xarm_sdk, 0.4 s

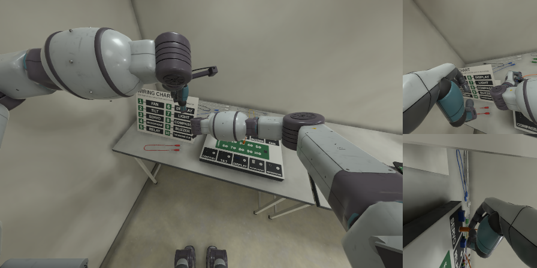R 756 -141 73, 10 -80 -59, 99 7 8, 0, tips 22 49 131, 28 67 135, 9 56 78. L 563 83 389, 0 0 -100, -94 -34 0, 9, tips 24 -37 133, 26 -80 135, 8 -54 93. Base. Head 0 51. Camera 132 0 740, 63 0 -77, 0 -100 0
right.set_servo_cartesian([756.1, -141.1, 72.6, 172.5, 53.7, 87.7])
right.set_gripper_position(0)
right.move_thumb(21.6, 49.4, 131.0)
right.move_index(27.8, 67.1, 134.8)
right.move_middle(8.8, 56.1, 78.5)
left.set_servo_cartesian([563.3, 82.7, 388.5, -179.8, 0.2, -69.9])
left.set_gripper_position(67)
left.move_thumb(24.3, -37.2, 133.4)
left.move_index(26.4, -79.6, 135.1)
left.move_middle(8.4, -54.4, 92.9)
base.move(0.0, 0.0, 0.0)
head.move(0.0, 50.9)

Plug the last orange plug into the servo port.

right.set_servo_cartesian([754.1, -140.3, 64.6, 173.8, 54.1, 88.9])
right.set_gripper_position(14)
right.move_thumb(23.9, 40.1, 133.1)
right.move_index(26.1, 76.4, 134.9)
right.move_middle(8.8, 53.7, 90.2)
left.set_servo_cartesian([564.8, 82.4, 387.6, -179.8, 0.2, -69.9])
left.set_gripper_position(70)
left.move_thumb(24.2, -36.9, 133.5)
left.move_index(25.9, -79.5, 135.2)
left.move_middle(8.4, -54.7, 93.2)
head.move(-0.1, 50.7)
